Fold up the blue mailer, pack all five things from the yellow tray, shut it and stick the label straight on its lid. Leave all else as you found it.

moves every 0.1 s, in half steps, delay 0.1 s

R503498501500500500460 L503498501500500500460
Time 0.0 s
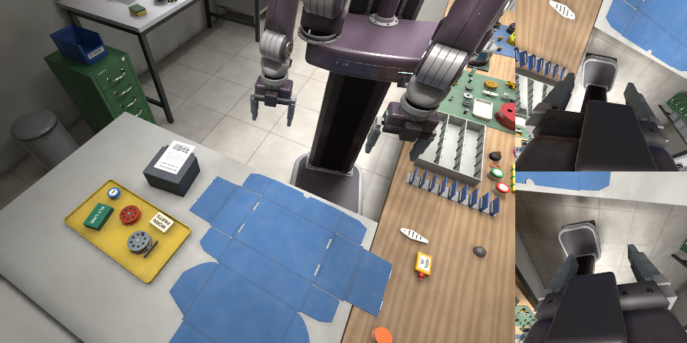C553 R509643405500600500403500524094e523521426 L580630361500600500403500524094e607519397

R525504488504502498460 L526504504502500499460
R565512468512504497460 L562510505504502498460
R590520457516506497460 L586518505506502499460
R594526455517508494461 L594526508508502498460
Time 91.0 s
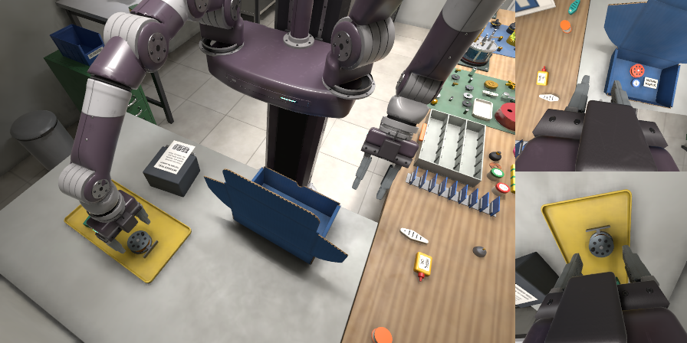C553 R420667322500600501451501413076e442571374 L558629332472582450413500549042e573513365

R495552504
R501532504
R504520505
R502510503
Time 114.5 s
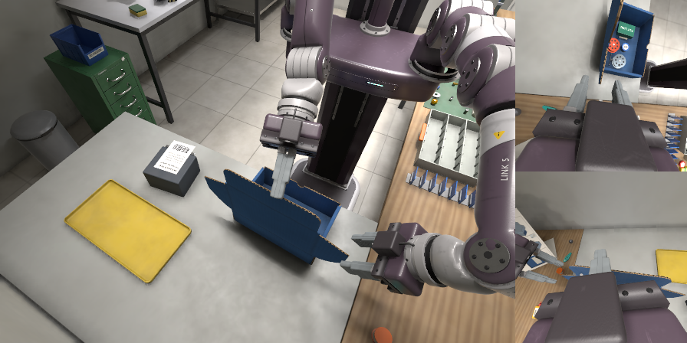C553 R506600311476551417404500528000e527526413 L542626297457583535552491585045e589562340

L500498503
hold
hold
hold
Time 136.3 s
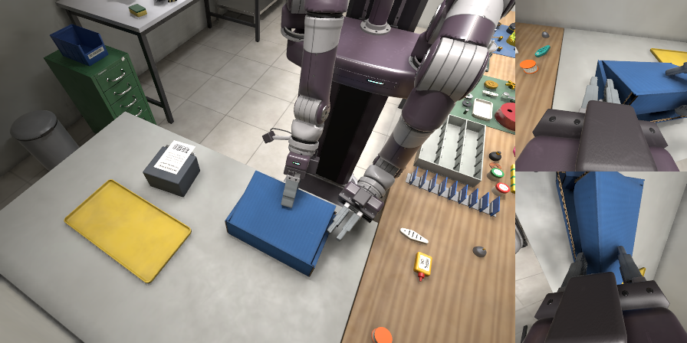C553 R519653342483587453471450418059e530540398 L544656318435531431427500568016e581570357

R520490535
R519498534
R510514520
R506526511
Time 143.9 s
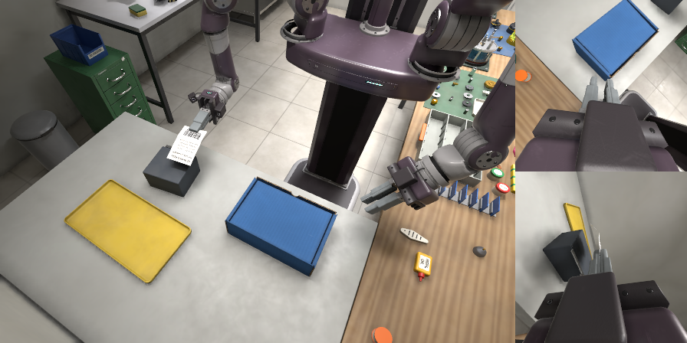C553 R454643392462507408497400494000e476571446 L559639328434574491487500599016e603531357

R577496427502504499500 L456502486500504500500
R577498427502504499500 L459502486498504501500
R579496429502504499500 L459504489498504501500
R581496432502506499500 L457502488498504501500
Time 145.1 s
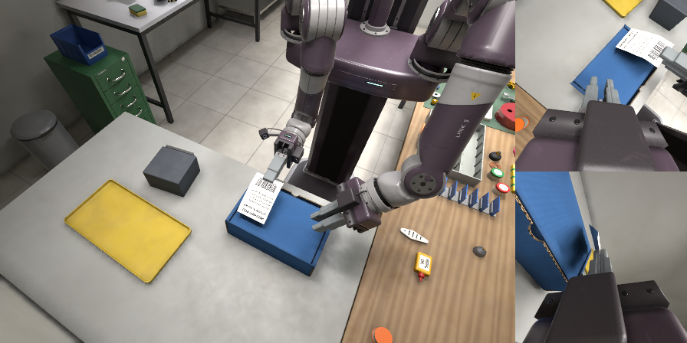C553 R507645349452513413494401488000e535569402 L529641319433575497496500600016e585540354

R552502472 L474502495
R519500492
hold
hold
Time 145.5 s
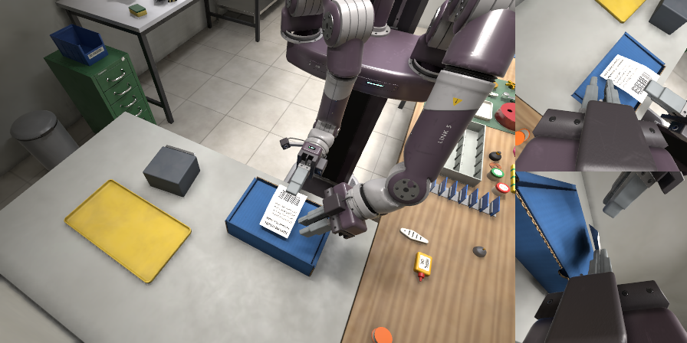C553 R519646342451514414493401488000e546570401 L524642317433574498498501600016e582543354

hold
R498498501
R497498502
R497496502
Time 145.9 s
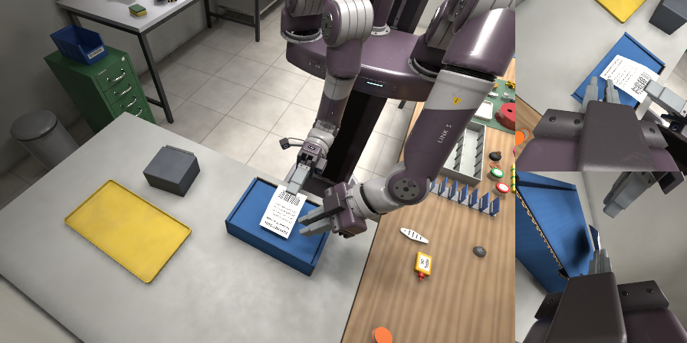C553 R519646342452514414493401488000e545570401 L524642317433574498498501600016e582543354

hold
R498498501
hold
hold
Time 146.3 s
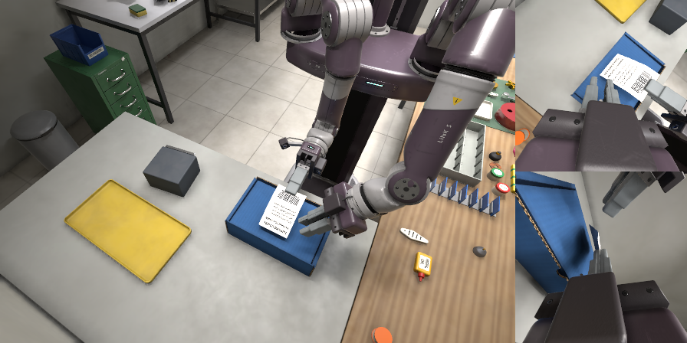C553 R518646342452514414493401488000e545570401 L524642317433574498498501600016e582543354

R501526504497500502500 L462514520
R502550506495500504500 L427532537
R499552506 L418554544
R500538503 L430564537
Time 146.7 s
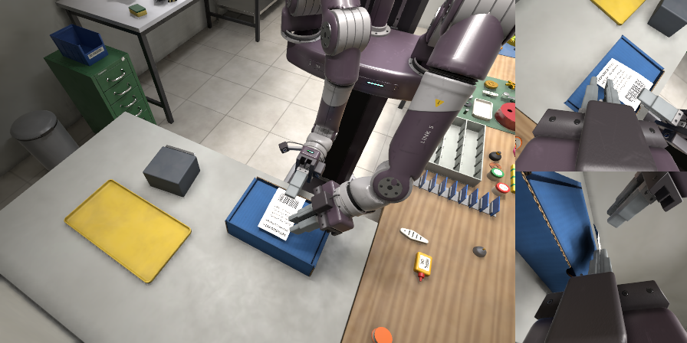C553 R519651342451512413495401490000e546577400 L516645320433574498498500600016e577546355

R500520503 L460552524
L487532510
L501522504
L501520502
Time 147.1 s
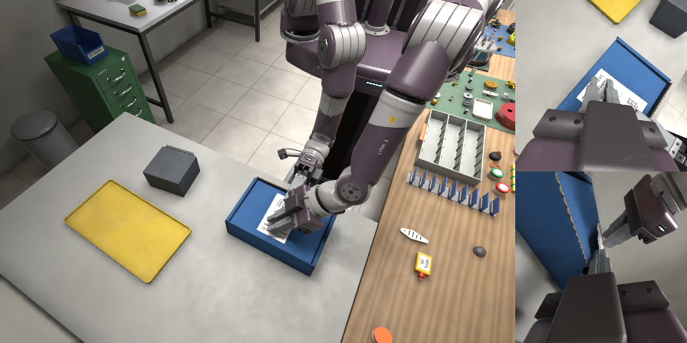C553 R518657342451511413495401490000e546582400 L507656325433574498498500600016e569555356

R501500502 L501518502
hold
hold
hold
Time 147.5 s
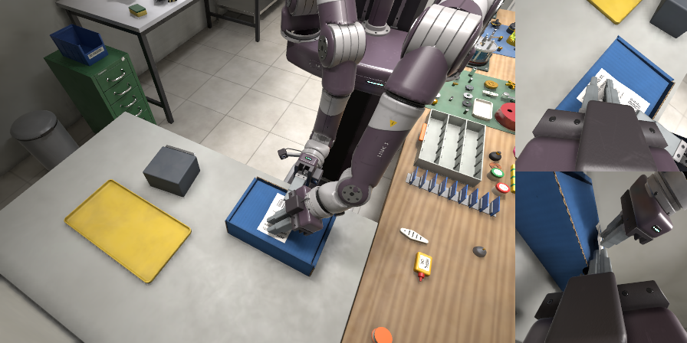C553 R518657342451511413494401490000e545582400 L507657325432573498498501600015e569557356

R501496502498500501514
R502492506498500501510
R510496523
R518494539 L501514504
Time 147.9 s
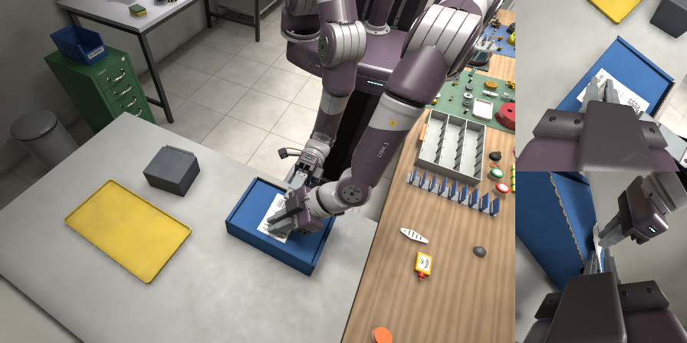C553 R519656343451511413495401491010e546581400 L507657325432573498498502600015e569557356

R512472554 L501506504
R496450559500500500540 L503496508
R465452555498500501540 L510488520
R437466549497500500540 L517484535502500499500
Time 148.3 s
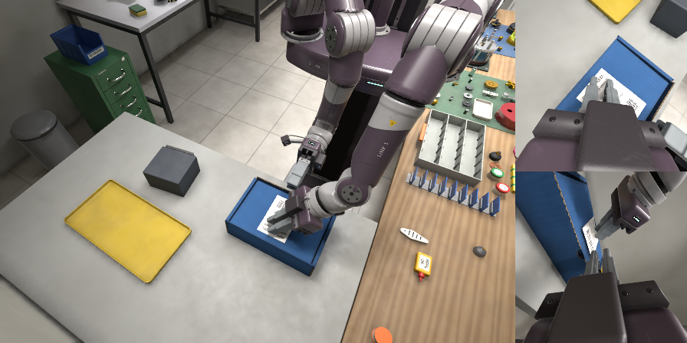C553 R520649354452512413495401490028e547574404 L507657325433574498498501600016e569555357

R423474547497500500522 L520494542
R418476548 L521510540
R419474546 L514520525
R420472544 L506522511
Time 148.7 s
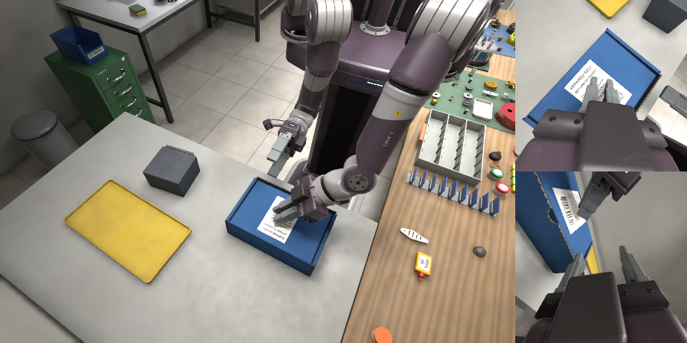C553 R503644364452511413494401490066e529569405 L511657333433574498498500600016e570553359

R420474544 L502516503
R425478543
R451486525
R483494508 L502514503
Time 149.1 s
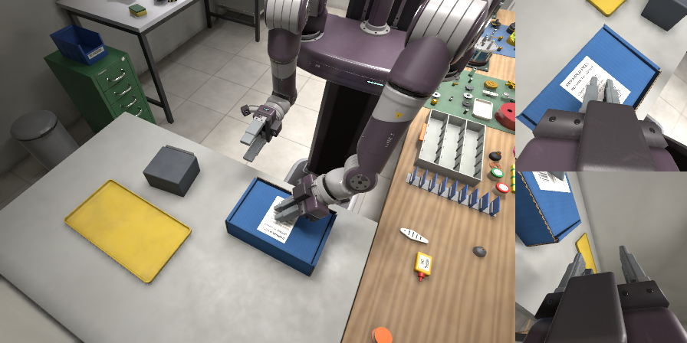C553 R487639373452511413494401491066e509566411 L511657333432573498498501600016e570553359

L502504503
R502500499 L503494508
L512486521
L520484535
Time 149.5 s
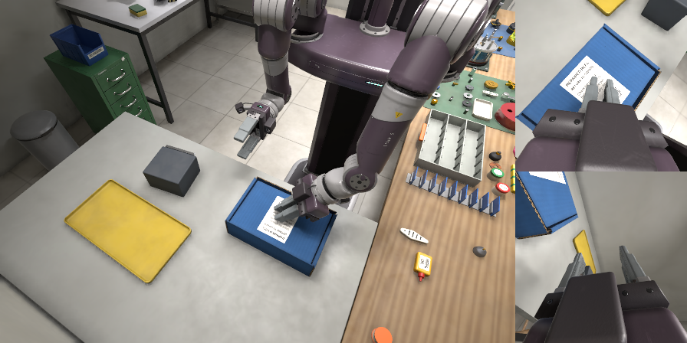C553 R487639372452511413495401491066e509566411 L512657334433574498498500600016e570551360

L523496543
L520510538
L512520521
L503522508
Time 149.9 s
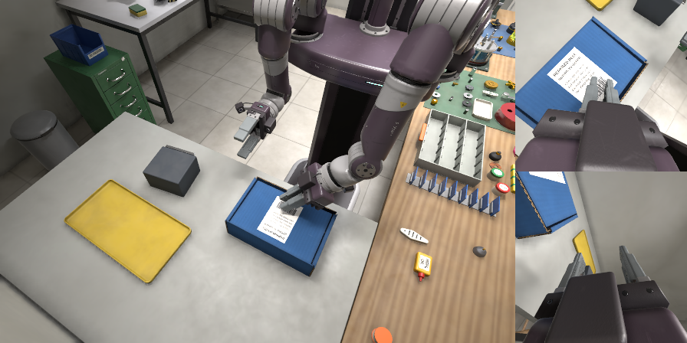C553 R487639373452510413495401491066e509566411 L516657342433574498498500600016e571550362

L501514502
hold
hold
L501512502
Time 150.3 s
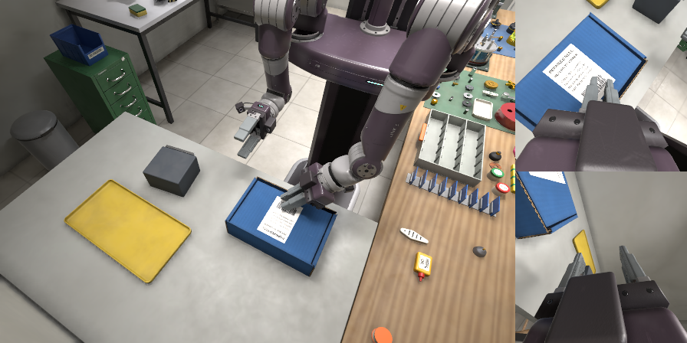C553 R487639373452510413495401491066e509566411 L516658342432574498498501600016e571551362

L500500503
L507484502502500499540
L535466496502500499540
R502496503 L567454488500500500540
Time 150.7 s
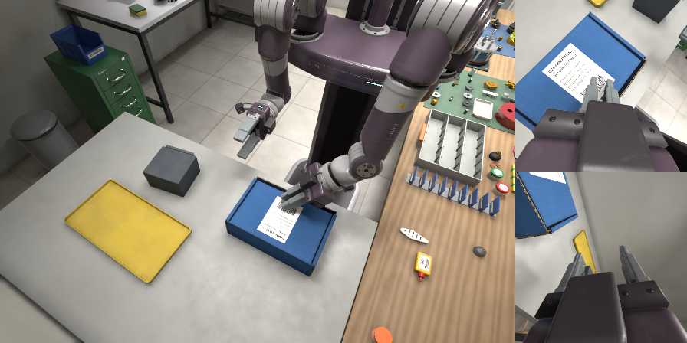C553 R486639372452511413495401491066e509566411 L517656342433574498498500600037e573547362

L583452486500500500514
L584454488
L582454484
L583454483
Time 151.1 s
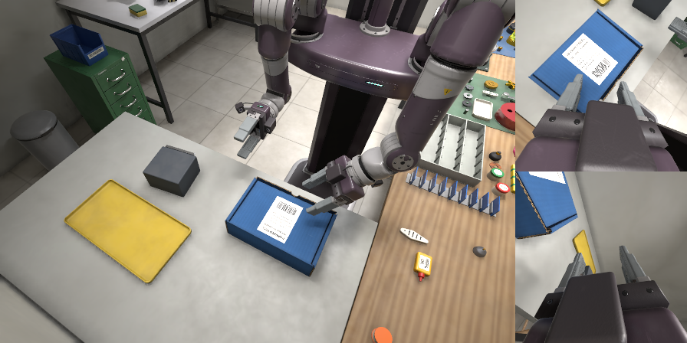C553 R487639373452510413495401491066e509566411 L534646339433574498498501600066e586537360

L585452485
L577454488
L548470493
hold
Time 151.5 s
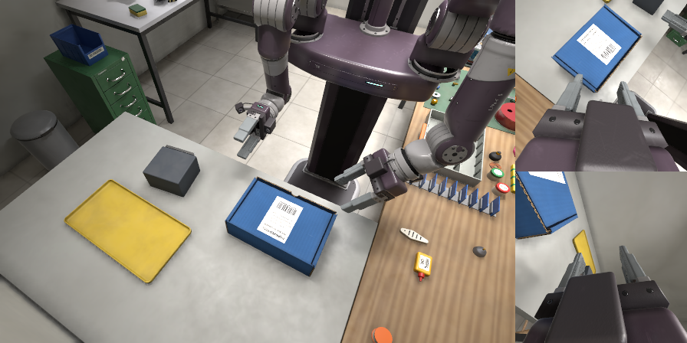C553 R487639373452510413495401491066e509566411 L551636335433574498498501600066e598529361

hold
hold
L501498502
hold
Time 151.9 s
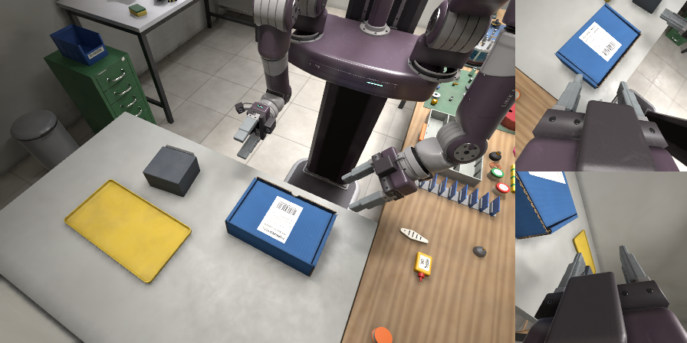C553 R487639373452511413495401491066e509566411 L551636335433574499498500600066e598529361

R502498503
R504498502 L503498500
hold
R501500502 L501498502
